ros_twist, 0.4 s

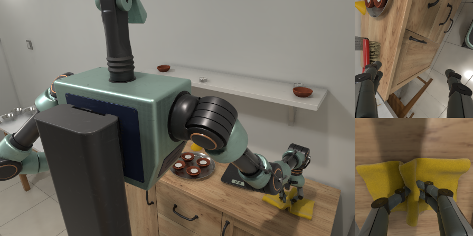R 558 -410 24, 0 0 -100, 10 99 0, 9, tips 0 -15 147, 12 11 148, -12 13 147. L 311 322 62, 59 0 -81, -80 -18 -58, 126, tips 0 75 146, 12 -74 146, -12 -74 146. Base. Camera -427 -441 834, 78 46 -43, 50 -87 -2

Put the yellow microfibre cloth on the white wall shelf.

right_twist: {linear: {x: -0.003, y: -0.004, z: 0.057}, angular: {x: 0.00, y: 0.00, z: 0.00}}
right_gripper: {position: 0.000}
right_thumb: {thumb_x: 0.000, thumb_y: 0.050, thumb_z: -0.026}
right_index: {index_x: 0.000, index_y: -0.028, index_z: -0.018}
right_middle: {middle_x: 0.000, middle_y: -0.044, middle_z: -0.018}
left_twist: {linear: {x: 0.000, y: -0.001, z: 0.000}, angular: {x: 0.00, y: 0.00, z: 0.00}}
left_gripper: {position: 0.126}
left_thumb: {thumb_x: 0.000, thumb_y: 0.000, thumb_z: 0.000}
left_index: {index_x: 0.000, index_y: 0.000, index_z: 0.000}
left_middle: {middle_x: 0.000, middle_y: 0.000, middle_z: 0.000}
cmd_vel: {linear: {x: 0.000, y: 0.000}, angular: {z: 0.000}}
